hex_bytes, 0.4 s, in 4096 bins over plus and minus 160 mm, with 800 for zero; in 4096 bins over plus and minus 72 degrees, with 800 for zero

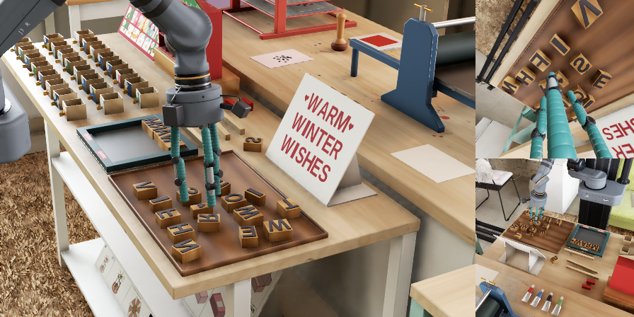R -54 706 1285, 9 98 -19, -39 21 90, 58. Base. Camera 766, 1 44 90, 100 -1 0

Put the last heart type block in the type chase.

7FE8118258007FE7F38BF800800800
